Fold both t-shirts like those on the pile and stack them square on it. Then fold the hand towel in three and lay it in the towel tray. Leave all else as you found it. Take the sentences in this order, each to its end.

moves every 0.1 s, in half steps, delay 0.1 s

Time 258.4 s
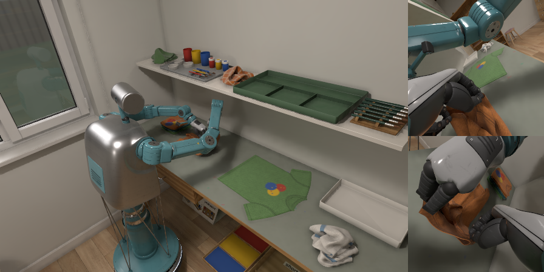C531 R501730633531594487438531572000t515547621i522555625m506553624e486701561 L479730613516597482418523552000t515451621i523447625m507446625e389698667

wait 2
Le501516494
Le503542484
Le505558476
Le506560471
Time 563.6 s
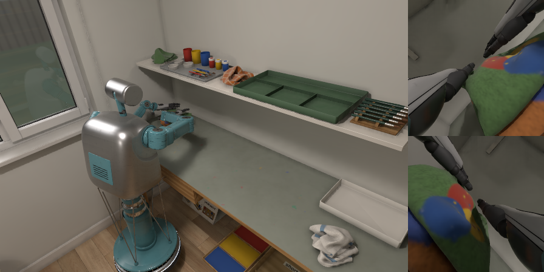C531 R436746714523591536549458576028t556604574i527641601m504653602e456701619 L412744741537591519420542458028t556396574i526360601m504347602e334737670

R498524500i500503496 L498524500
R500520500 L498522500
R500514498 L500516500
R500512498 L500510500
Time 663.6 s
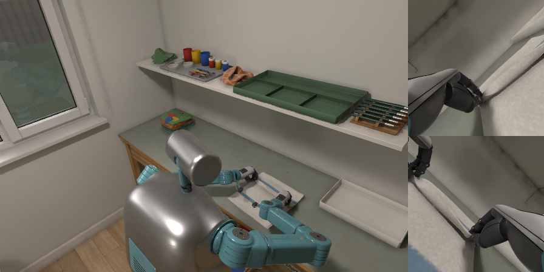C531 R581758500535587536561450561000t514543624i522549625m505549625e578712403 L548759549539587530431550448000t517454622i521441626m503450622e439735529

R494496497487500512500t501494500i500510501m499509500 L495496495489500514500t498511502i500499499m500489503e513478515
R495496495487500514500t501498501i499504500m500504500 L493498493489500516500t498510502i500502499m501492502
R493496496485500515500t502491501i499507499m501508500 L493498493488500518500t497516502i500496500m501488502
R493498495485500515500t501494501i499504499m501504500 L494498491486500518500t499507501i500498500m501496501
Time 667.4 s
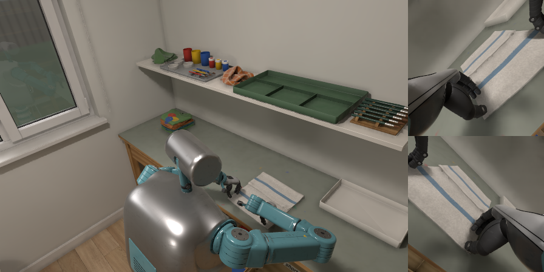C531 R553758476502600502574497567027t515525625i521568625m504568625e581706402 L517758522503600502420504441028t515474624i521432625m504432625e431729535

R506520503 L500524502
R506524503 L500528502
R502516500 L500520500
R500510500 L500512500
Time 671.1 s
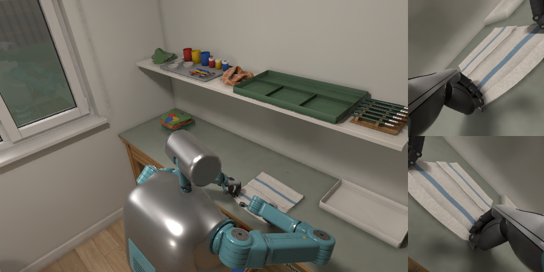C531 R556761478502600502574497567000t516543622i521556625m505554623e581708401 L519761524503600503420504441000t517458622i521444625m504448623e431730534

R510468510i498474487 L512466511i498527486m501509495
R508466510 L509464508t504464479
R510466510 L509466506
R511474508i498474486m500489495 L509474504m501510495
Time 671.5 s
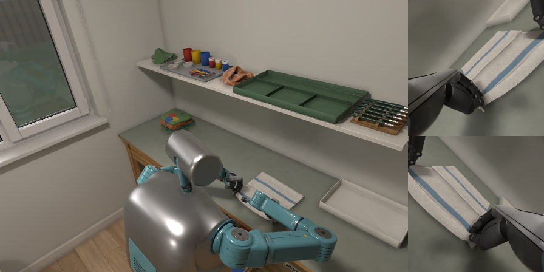C531 R558755480502600502574497567000t516543622i521556625m505554623e581705402 L521755526502600502420503441000t517458623i521444625m504448623e434728536

R506486503t505534480 L506488503i498528486
hold
R500500500i498474486
Ri498473486
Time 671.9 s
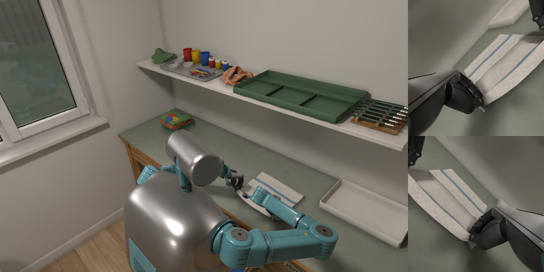C531 R560752481502600502574497567000t515543622i521555625m504553624e582703402 L523752526502600502420503441000t517459623i521444625m503450623e437727536

hold
Lt504463478
Rm501489494
L500502500
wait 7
R503490505 L504490503
R508480510500500502500 L508478510500502502500
R515470515e503476507 L517472518
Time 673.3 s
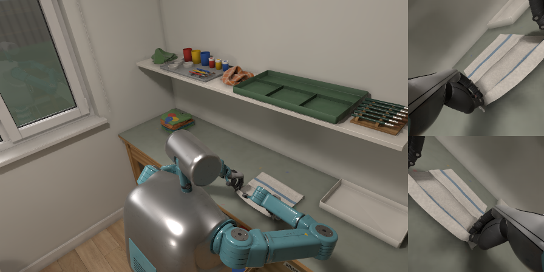C531 R560752481502600502574497567000t515543622i521555625m504553624e582703403 L523752526502600502420503441000t517458623i521444625m503450623e437727536

R522468521e505472507 L526470521
R530468524 L531470527
R535472527500500502500 L537472530500500502500
R544472535498500502500 L544474533498500502500
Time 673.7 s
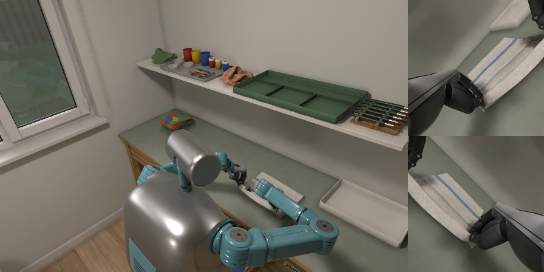C531 R563745485502600502574498567000t515543622i521555625m504553624e583698404 L527746530501600502419502441000t517458623i521444625m503450623e442723538

R549476540497500504500 L550478536497500504500
R552482545497500504500 L555482541497500504500
R556488548497500504500 L559488544497500504500
R558500548497500504500 L560500546497500504500
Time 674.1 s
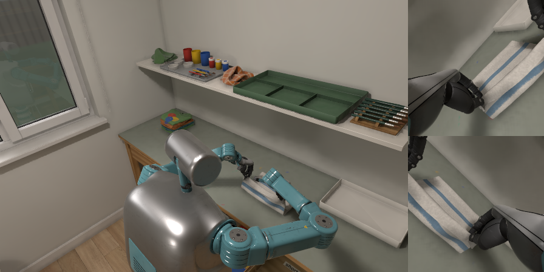C531 R574740494499600499574501567000t515543622i521555625m504553624e582695408 L538741539499600499419498441000t517458623i521444625m503450623e452719538

R558512548497500506500e487496534 L558514548497500504500
R553524541497500506500e487498534 L552526545497500506500
R546530536497500504500 L545530539497500506500
R537532530495500503500 L537530532497500504500
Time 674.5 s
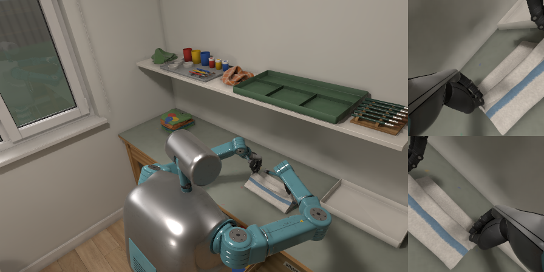C531 R586742503495600496574506567000t515543622i521555625m504553624e580694415 L550743548494600496419493442000t517459623i521444625m503450623e463714535

R530532524 L528530526498500502500
R523528519497502504500 L520530520498500502500
R519528516 L515530515499500504500
R512524511498500502500 L511526508499500504500
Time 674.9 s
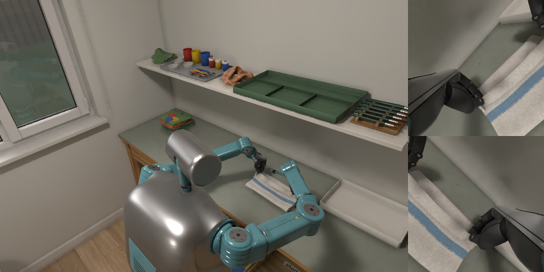C531 R593748508492599493574510567000t515543622i521555625m504553624e576696422 L556749554492599494419489442000t517459623i521444625m503450623e470712532

R506520503498500502500 L506518503
R502510500 L502508500
hold
hold
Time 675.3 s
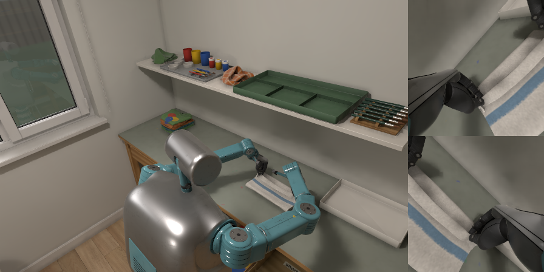C531 R594752510490599492574513566000t515543622i521555625m504553624e574698424 L558753555490599493420488442000t517459623i521444625m503450623e472712530

hold
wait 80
R502504502 L504504503
R503510505 L505508505
R506514509 L509510508
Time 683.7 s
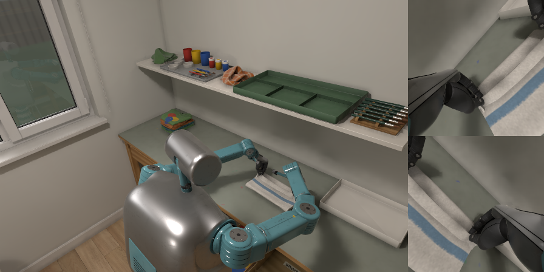C531 R595753510491599492574512566000t515543622i521555625m504553624e574698424 L558753555490599493420488442000t517458623i521444625m503450623e472712530

R508514512500498500500 L510512510
R508514512 L513510509500498500500
R508512510500500498500t506534480 L513508509t504464479
R508506510503500496500t504526487i498480490m501493496 L513504507500500498500t502472486i498522490m501505497
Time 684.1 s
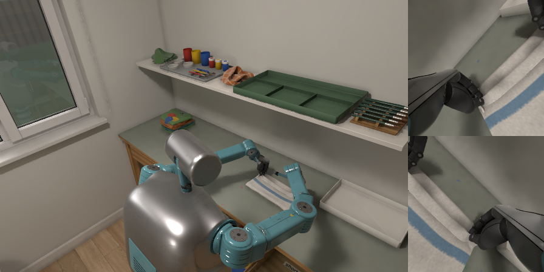C531 R596756512490599492573513567000t515543622i521555625m504553624e572699427 L560756557490599493420488441000t517458623i521444625m503450623e475711529

R508502510505500493500t502508497i499493497m501500500 L511502508503500494500t499490496i499509496m501498500
R508500510508500491500t500491502i499506500m500508501 L511500508506500491500t498507501i500496500m501489503
R509500508508500491500t500492502i498503500m500504501 L508500510508500491500t498505501i500499500m501493503
R511502508508500491500t500486502i499508500m500509501 L508500510508500491500t498512501i500494500m500488502
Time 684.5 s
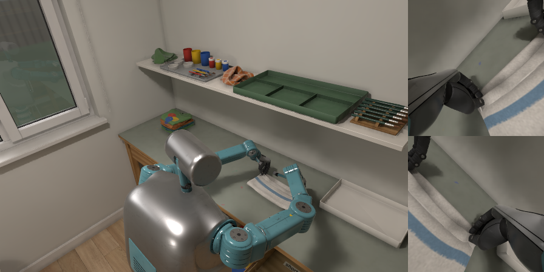C531 R598756514495600496574506567003t515539623i521558625m504558625e572700428 L563756559494600496420493441003t516461623i521442625m504444625e476710528

R511502508508500491500t500494501i500503501m500503501 L508502510506500491500t499506501i500498500m500496500
R511502508508500491500t500493500i500507500m500507500 L510502510506500489500t500508500i500493500m500493500
R512500511508500491500t500499500i500502500m500501500 L514500513508500489500t500502500i500498500m500499500
R516500513510500492500t500494500i500506500m500506500 L515500515508500489500t500506500i500493500m500494500
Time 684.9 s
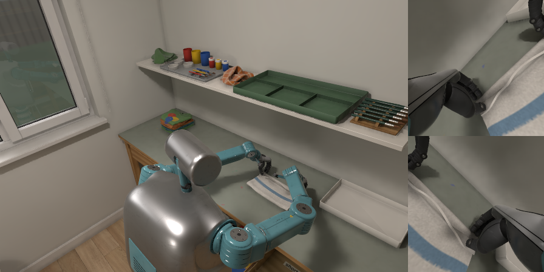C531 R601756516502600501574498567020t515529625i521564625m504564625e572701427 L565756561501600501419501441019t515470624i521437625m504436626e475712528

R519498518510500490500t500498500i500502500m500502500 L519500518508500489500t500502500i500498500m500499500
R520498520508500489500t500495500i500505500m500505500 L521502518508500489500t500505500i500495500m500495500
R522498521508500489500t500499500i500501500m500501500 L523500519508500489500t500502500i500498500m500499500
R521498518508500491500t500497500i500503500m500503500 L521498516508500489500t500503500i500497500m500497500
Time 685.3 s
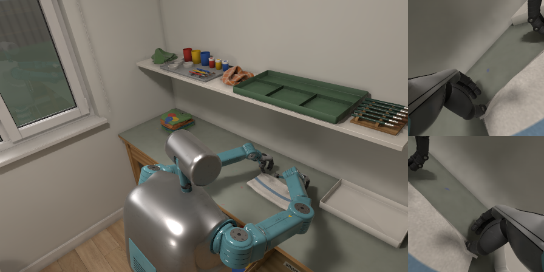C531 R605756520509599508574488567028t515525625i521569625m504569625e571702428 L569756565509599506420511441028t515474624i521432626m504432626e476712527

R517494518508498491500 L520494512506500489500
R511482514507496493500t500498500 L517484509505502493500t500502500i500498500m500498500
R506472511505496495500t500498500i500501500m500501500e504484499 L515474509505502495500t500502500
R503466507505496497500e509480498 L511472504503502496500
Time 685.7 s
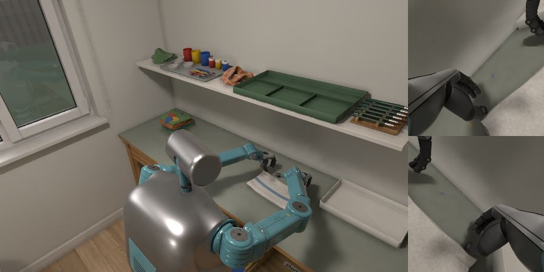C531 R608754524513598512572482567032t515524624i521570625m504571625e569702430 L573755568514598510420518442032t515476624i521430626m504430626e478711526

R501470504 L508474502
R502482502500498498500 L504484501500502498500
hold
R500500500500500500500
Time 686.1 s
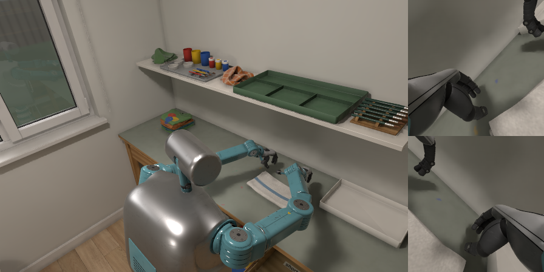C531 R609748525515598515570479568033t515522624i521571626m504571625e571698429 L575749569517598511420520444034t515478624i521429626m504429626e479708526

hold
hold
hold
R489502496495498503500t501500500 L491500486497500506500
R475504491490496508500t501502500i500499500m500499500 L483500474494500511500t500499500i500501500m500501500e487502512
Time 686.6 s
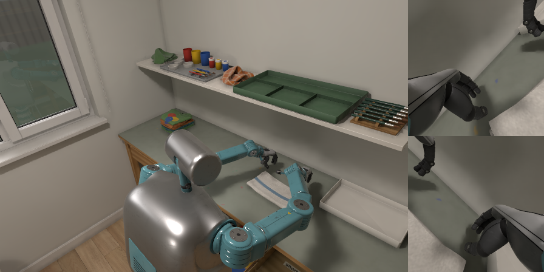C531 R609748525515598514570479568034t515522624i521571626m504571625e571698429 L575750568516598511420520444034t515478624i521429626m504429626e479708526

R467506490487494514500t500501500 L480502468491502515500
R467510490484494517500 L482506468488502518500
R477514493485494515500 L489512473486502518500
R489518496485496513500 L493516482489502516500
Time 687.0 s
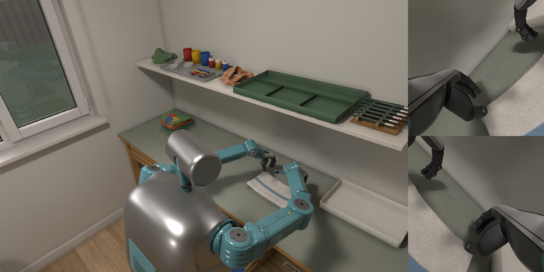C531 R602750522504600505568493573032t515523624i521570625m504570625e571698430 L571751562505600504418507444032t515477624i521430626m504430626e477709527

R496524497487500512500 L498522491491500515500
R498530500490500510500 L501528496491500513500
R500530502490500508500 L502528498492500511500
R500524502493500507500 L502520498495500507500
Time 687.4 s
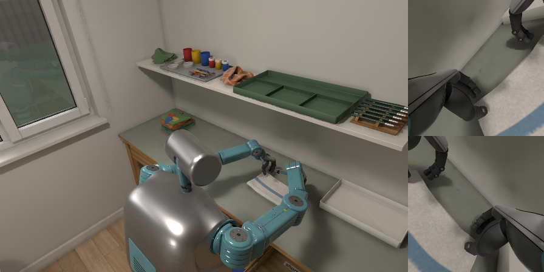C531 R601756522496600496568505573032t515523624i521570625m504570625e567698435 L570756560495600497417494444032t515477624i521430626m504430626e483705524

R500514502 L500510498
L500502500500500502500
hold
hold
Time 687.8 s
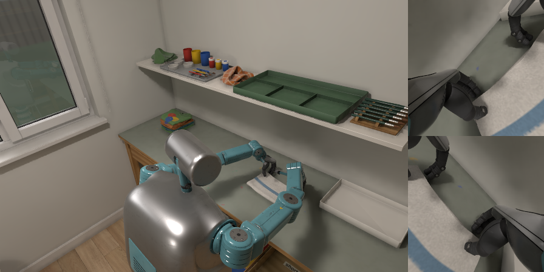C531 R601758522494600494568509573032t515523624i521570625m504570625e563699439 L570758559492600495418491444032t515477624i521430626m504430626e487702520

hold
R500506500 L500508500
R500516500 L500518500
R500522500 L500522498
R500516498 L500516500
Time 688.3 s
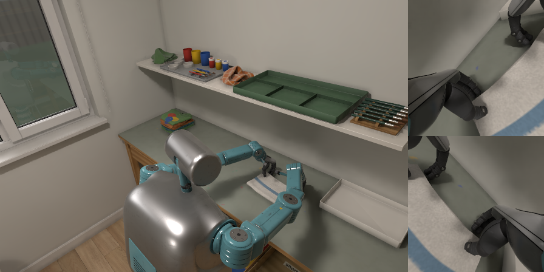C531 R601760522494600494568508573031t515523624i521570625m504570625e562700439 L570759559492600495418491444032t515477624i521430626m504430626e488702519

R498510498 L498510500
L500508500t501500500
hold
L500508500
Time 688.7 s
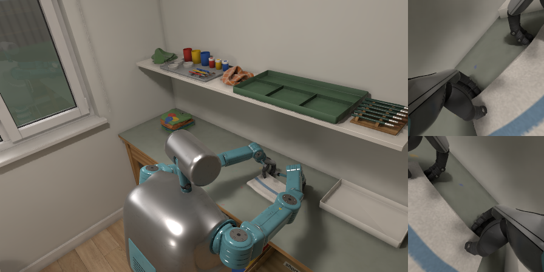C531 R600761522494600494568508573031t515524624i521570625m504570625e562700439 L570761559492600495418491444031t514476624i521430626m504430626e488702518

Rt501499500
Lt501501501
hold
Rt501498501 Lt502501501
hold
Rt500500501i500497500m500497500 Lt501499500i500503500m500502500
R500508500t500502500m500498500 Lt501496499i500503499m500502499
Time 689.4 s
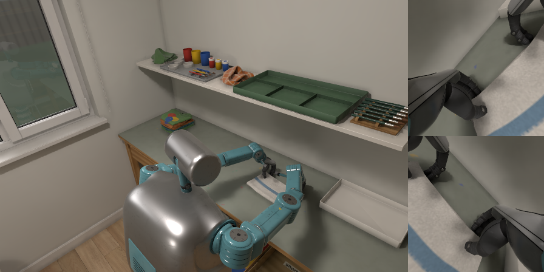C531 R600761522494600494568508573030t515525624i521570625m504570625e562700439 L570761559492600495418491444030t515475624i521430626m504430626e488702519

Rt501511498i500492498m500496499 L498508500t501498500i500502500m500503500
R498508498t500501500i500499500m500499500 L498508500t501495499i500503499m500502499
Rt502513497i500492498m500496499 L498508500t502486497i499509498m500505499
R500508498t504528490i500484495m501491497 L498508498t501497500i500503500m500504500
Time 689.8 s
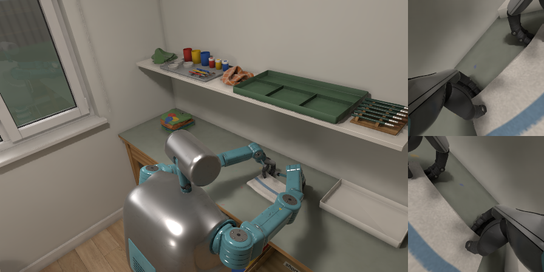C531 R600761521494600494568509573023t514527624i521564625m504567625e562700438 L569761559492600495417491444025t514473624i521433625m504433625e487703519

R500508498t505539482i499476490m501486495 Lt501493499i500502500m500502500
R500508498t504532484i499481491m500488495 L500508500t503478493i499511497m500506498
R496508497i499481492m500491497 L498508500t505464484i499522491m500512495
Rt504528485m500491497 L496508499t506464482i499522490m500512495
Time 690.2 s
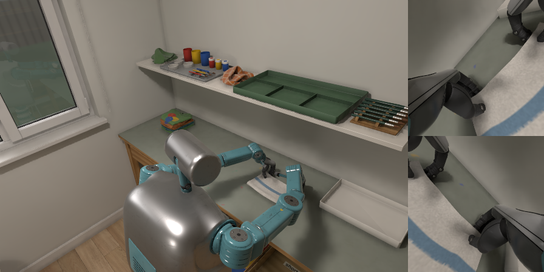C531 R600761521494600494568508573003t516540621i520557622m505559623e563701437 L569761558492600495418491444018t514470624i521438624m504437625e486705520

R496508497t503529485i497480491m501491497 Lm501510496
R494508497t503530484i493480491m501489496 L494508499t505471484i498520490m501510496
R494510497t503530484 Lt504471484i497521490m500511496
Rt504530483i495477489m500488495 L494510499t504470484m500511496
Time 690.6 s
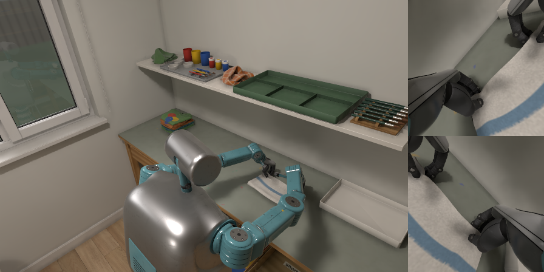C531 R600761521495600495568508573000t517542621i525556624m505558624e564701436 L569761558493600495417491444002t516459621i522442623m505442623e485706521

R497510495t505531483i497476488m500487495 L494510499i498523490m500511496
Lt504469483m501512495
Ri499475488 Li497524489
R499510496t506532482m501487494 Lt505468482i498525488m501512494
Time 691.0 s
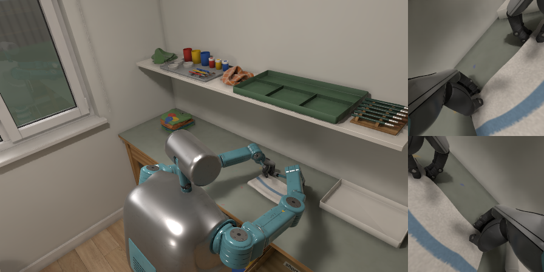C531 R599761521495600495568508573000t515542621i521557624m503557624e565701436 L569761557493600495417492444001t515459621i521442624m504443624e484707522

Ri498474487 Lm501513494
R499510496m502486494
hold
Ri497474487
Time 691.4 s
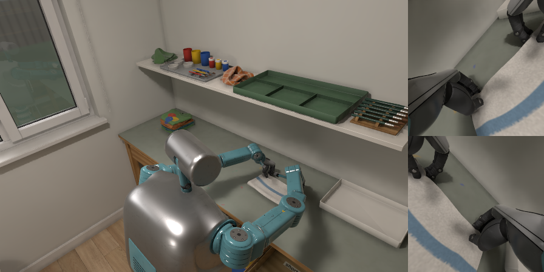C531 R599761520495600495568508573000t515542622i522556625m503557625e565701436 L569761558493600495417492444001t516459622i522442624m505443624e484707522

Rt505533481
Ri497474487
Rm500486493
R496504497500500500500 L494502499500500500500
R495494495500500498500i498473486 L492494498502500498500
R492482490503500494500t506534481 L488482498505498495500t504467482i497525488
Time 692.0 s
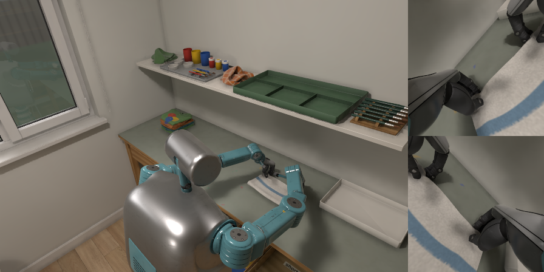C531 R599761520495600495568507573000t515542622i521556625m504556625e565701435 L568761557493600496417492444001t516459622i522442624m505443624e483707522

R490470490505500493500 L489470494506498491500
R490464490507500493500 L487464491506500491500t505467481i497526488
R491464492507500493500m501486493 L489462494506500491500t504466481i497526487m499513494
R495470495507500493500t506535480 L493470495505500493500m499514494
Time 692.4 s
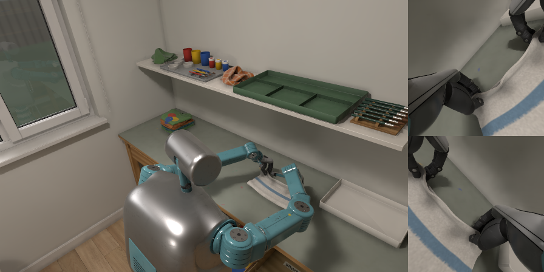C531 R597755519499600499568501573000t514542622i521556625m503556625e571700429 L566755556499600500418499443001t516459622i522443625m505444624e476712527

R497476495505500495500m502486493 L494476497503500494500
R498486498i498472486 L496488497503500496500t505465480i498527486
L498496500
R500500500i498472485 Lm503513493
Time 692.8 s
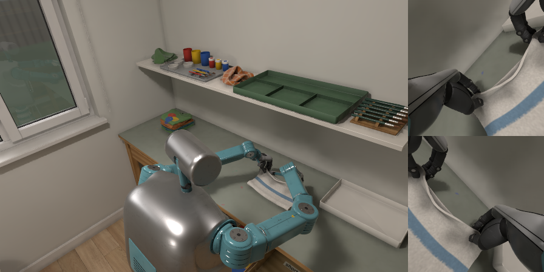C531 R596750518503600502568496573000t515542623i521556626m503554625e573699425 L565750555504600503418505443000t515459623i521443625m502445625e472713530

Rt506536479i497472485m502487493
hold
hold
hold
R495486495505500497500 L495486495503500496500
